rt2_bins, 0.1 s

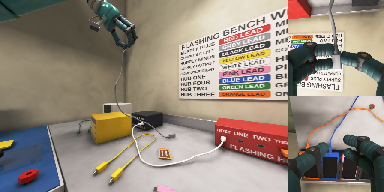R 333 -440 231, 0 0 -100, 26 96 0, 22, tips 0 -20 146, 12 19 147, -12 19 146. L 522 225 386, 63 -42 -65, 55 84 0, 7, tips 0 14 129, 12 -10 130, -12 -11 130. Base. Head 22 0. Camera 182 34 186, 93 37 0, 37 -93 0

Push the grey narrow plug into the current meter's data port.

0 128 128 128 128 128 128 211 128 128 128 128 128 128 128 128 128 122 134 120 131 132 132 255 128 128 128 128 128 128 128 128 128 128 128 128 128 128
